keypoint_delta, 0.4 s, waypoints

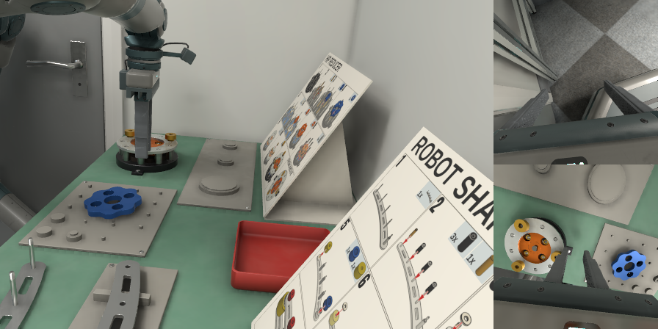R -190 303 868, -1 100 0, 7 0 -100, 35. L -389 920 1062, 44 89 -12, -25 -1 -97, 128. Camera 1218, 3 35 94, 100 -8 0

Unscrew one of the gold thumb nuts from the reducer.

R500500530503499505503499496 L500500501500500499500500499
